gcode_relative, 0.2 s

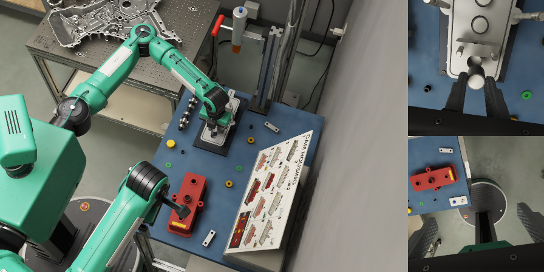R 500 -18 524, 0 0 -100, 0 -100 0, 110. L 493 495 110, 0 0 -100, 100 -5 0, 24. Base. Camera 747 -351 1672, -16 45 -88, 94 34 1

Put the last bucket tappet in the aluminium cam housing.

T2 G91 G1 X-3.0 Y6.1 Z-10.7 A-0.1 B0.2 C1.9 S0.0
